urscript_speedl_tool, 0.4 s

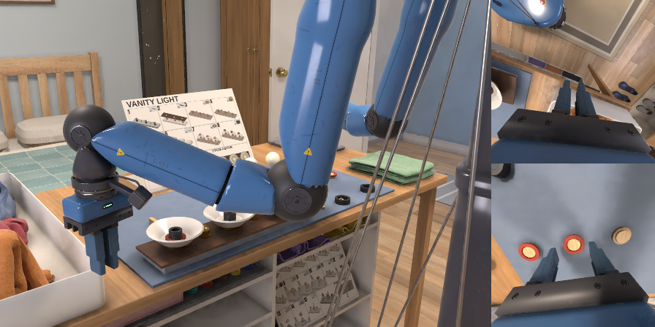R 203 466 1385, 0 100 0, -77 0 -64, 59. L -230 388 674, 0 100 0, -62 0 -79, 14. Base. Camera 1319, 0 31 95, 100 0 0

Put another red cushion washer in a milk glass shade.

speedl(in_tool([0.001, 0.002, 0.016, 0.00, 0.00, 0.00]), a=5) # right
rq_move(95) # right
speedl(in_tool([0.000, 0.000, 0.000, 0.00, 0.00, 0.00]), a=5) # left
rq_move(216) # left
set_base([0.000, 0.000, 0.000])
